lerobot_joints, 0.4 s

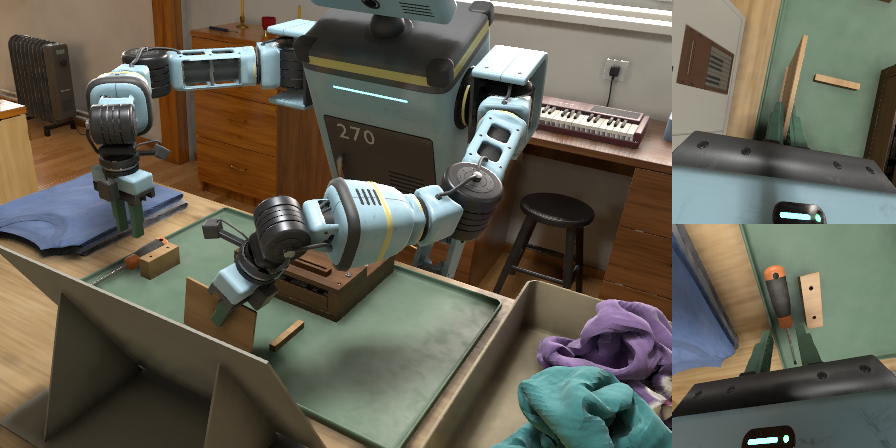R joints 113 45 -91 87 90 -89 -138, 553 -285 92, -6 0 -100, 0 100 0, 32. L joints 101 14 -73 55 92 -71 -55, 652 30 74, 6 -50 -87, -100 -1 -6, 4. Torso joints 417. Base. Camera 1267 585 649, -77 -45 -44, -53 85 5
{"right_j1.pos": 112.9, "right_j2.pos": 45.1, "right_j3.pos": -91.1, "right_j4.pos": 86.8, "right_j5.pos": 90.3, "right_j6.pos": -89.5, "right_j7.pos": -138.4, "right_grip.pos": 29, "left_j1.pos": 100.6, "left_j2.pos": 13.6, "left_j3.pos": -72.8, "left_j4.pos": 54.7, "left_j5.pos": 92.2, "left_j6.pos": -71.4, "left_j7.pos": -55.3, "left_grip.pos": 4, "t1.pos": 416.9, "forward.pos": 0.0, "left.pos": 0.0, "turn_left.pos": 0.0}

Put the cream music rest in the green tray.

{"right_j1.pos": 112.9, "right_j2.pos": 45.1, "right_j3.pos": -91.1, "right_j4.pos": 87.0, "right_j5.pos": 90.3, "right_j6.pos": -89.5, "right_j7.pos": -138.3, "right_grip.pos": 29, "left_j1.pos": 99.9, "left_j2.pos": 15.1, "left_j3.pos": -73.0, "left_j4.pos": 58.1, "left_j5.pos": 91.6, "left_j6.pos": -70.9, "left_j7.pos": -53.4, "left_grip.pos": 0, "t1.pos": 416.9, "forward.pos": -0.1, "left.pos": 0.0, "turn_left.pos": 0.0}
